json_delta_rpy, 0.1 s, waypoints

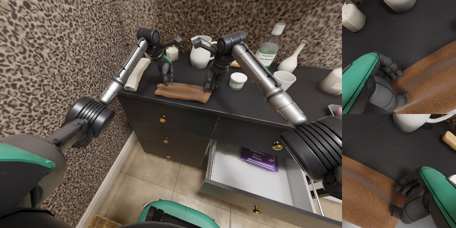R 633 35 881, -30 17 -94, 95 -1 -30, 29, tips 15 25 124, 21 69 125, 4 69 125, -12 70 121, -27 72 110. L 637 217 880, -30 -17 -94, -95 -1 30, 35, tips 14 -22 124, 21 -72 125, 4 -72 125, -12 -73 121, -27 -75 109. Base. Head 18 42. Camera 144 26 1266, 60 23 -77, 31 -95 -5

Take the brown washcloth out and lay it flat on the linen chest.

{"right": {"position": {"x": -0.8, "y": -0.2, "z": -5.7}, "rotation": {"roll": 0.1, "pitch": 0.9, "yaw": -0.1}, "grip": 0.35, "thumb": {"thumb_x": 0.0, "thumb_y": -4.1, "thumb_z": 0.0}, "index": {"index_x": 0.1, "index_y": 3.3, "index_z": 0.0}, "middle": {"middle_x": 0.0, "middle_y": 3.3, "middle_z": 0.0}, "ring": {"ring_x": 0.0, "ring_y": 3.2, "ring_z": 0.0}, "little": {"little_x": 0.0, "little_y": 4.0, "little_z": 0.0}}, "left": {"position": {"x": -1.2, "y": -0.1, "z": -5.5}, "rotation": {"roll": 0.1, "pitch": 0.7, "yaw": 0.0}, "grip": 0.41, "thumb": {"thumb_x": 0.1, "thumb_y": 2.4, "thumb_z": 0.0}, "index": {"index_x": 0.0, "index_y": -1.8, "index_z": 0.0}, "middle": {"middle_x": 0.0, "middle_y": -1.8, "middle_z": 0.0}, "ring": {"ring_x": 0.0, "ring_y": -1.8, "ring_z": 0.0}, "little": {"little_x": 0.0, "little_y": -1.9, "little_z": -0.5}}, "base": {"forward": 0.1, "left": 0.4, "turn_left": 0.0}, "head": {"pan": -0.4, "tilt": 0.7}}
